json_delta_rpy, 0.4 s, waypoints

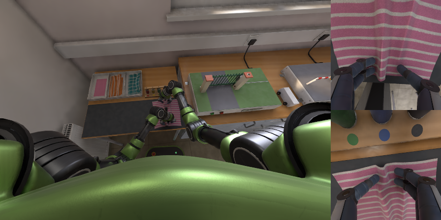R 552 -26 16, 1 -1 -100, 1 -100 1, 30, tips 0 -22 144, 12 26 146, -12 24 146. L 361 -36 17, 0 1 -100, 2 -100 -1, 45, tips 0 32 145, 12 -30 147, -12 -30 147. Base. Head -3 66. Camera 91 -3 877, 41 -2 -91, -5 -100 0

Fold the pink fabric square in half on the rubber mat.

{"right": {"position": {"x": -0.1, "y": 2.1, "z": 2.6}, "rotation": {"roll": 0.1, "pitch": 0.1, "yaw": 0.0}, "grip": 0.38, "thumb": {"thumb_x": 0.0, "thumb_y": -10.6, "thumb_z": 0.7}, "index": {"index_x": 0.0, "index_y": 5.7, "index_z": 0.4}, "middle": {"middle_x": 0.0, "middle_y": 8.5, "middle_z": 0.4}}, "left": {"position": {"x": -0.1, "y": 0.9, "z": -3.6}, "rotation": {"roll": 0.0, "pitch": 0.1, "yaw": -0.1}, "thumb": {"thumb_x": 0.0, "thumb_y": -0.8, "thumb_z": 0.0}, "index": {"index_x": 0.0, "index_y": -0.1, "index_z": 0.6}, "middle": {"middle_x": 0.0, "middle_y": -0.8, "middle_z": 0.2}}, "head": {"pan": -0.1, "tilt": -0.1}}
